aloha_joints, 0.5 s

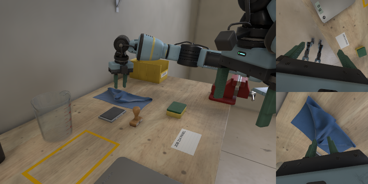R joints 120 53 -80 38 -101 95 -119, 584 -623 78, 5 -5 -100, -97 -22 -4, 35. L joints 129 -2 -65 81 99 -115 88, 428 -60 238, 0 0 -100, 0 -100 0, 110. Torso joints 398. Camera 718 202 403, -24 -88 -40, -97 26 2
[2.258, -0.028, -1.143, 1.421, 1.731, -2.008, 1.530, 1.00, 2.094, 0.924, -1.395, 0.655, -1.762, 1.658, -2.073, 0.32, 0.398]

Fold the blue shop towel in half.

[2.258, -0.027, -1.143, 1.421, 1.731, -2.008, 1.530, 1.00, 2.078, 0.984, -1.376, 0.665, -1.764, 1.644, -1.777, 0.32, 0.398]
